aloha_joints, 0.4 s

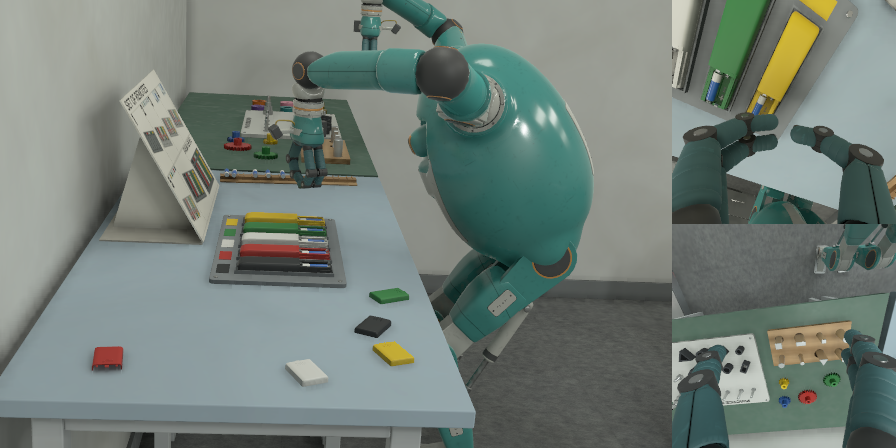R joints -40 94 104 121 -60 115 126, 283 -420 230, 0 0 -100, 0 100 0, 126, tips 0 -75 146, 12 74 147, -12 74 147. L joints 127 105 -95 124 -76 81 -17, 417 345 82, 2 -3 -100, 50 -86 3, 12, tips 0 15 130, 12 -14 131, -12 -14 131. Torso joints 358. Base. Camera 347 2093 537, 0 -96 -29, -100 -2 6
[2.219, 1.840, -1.664, 2.159, -1.330, 1.411, -0.288, 0.09, 0.000, 0.015, 0.130, 0.012, -0.014, 0.131, -0.012, -0.014, 0.131, -0.698, 1.639, 1.813, 2.106, -1.054, 2.001, 2.206, 1.00, 0.000, -0.075, 0.146, 0.012, 0.074, 0.147, -0.012, 0.074, 0.147, 0.358, 0.000, 0.000, 0.000]

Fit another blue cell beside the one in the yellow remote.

[2.284, 1.553, -1.670, 2.201, -1.351, 1.322, 0.439, 0.10, 0.000, 0.015, 0.130, 0.012, -0.014, 0.131, -0.012, -0.014, 0.131, -0.698, 1.638, 1.811, 2.106, -1.054, 2.000, 2.204, 1.00, 0.000, -0.075, 0.146, 0.012, 0.074, 0.147, -0.012, 0.074, 0.147, 0.358, 0.000, 0.000, 0.000]
